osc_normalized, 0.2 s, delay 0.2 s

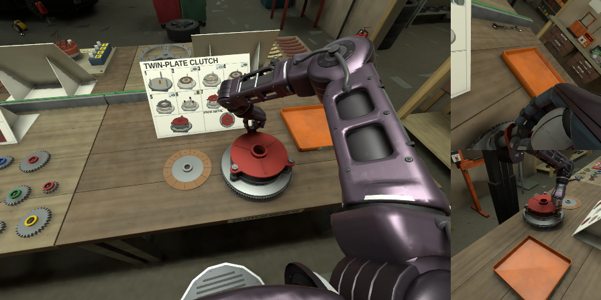R 565 -221 975, 0 0 -100, 20 -98 0, 12, tips 13 26 104, 20 51 105, 5 51 105, -8 34 54, -18 33 49. Base. Head -13 52. Camera 125 -19 1448, 60 -14 -79, -23 -97 0

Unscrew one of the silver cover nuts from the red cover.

[-0.002, -0.003, 0.000, 0.001, 0.000, 0.063, 1.00, 0.000, 0.000, 0.000, 0.000, 0.000, 0.000, 0.000, 0.000, 0.000, 0.000, 0.000, -0.007, -0.002, 0.000, -0.009, 0.000, 0.000, 0.000, 0.000, 0.000]
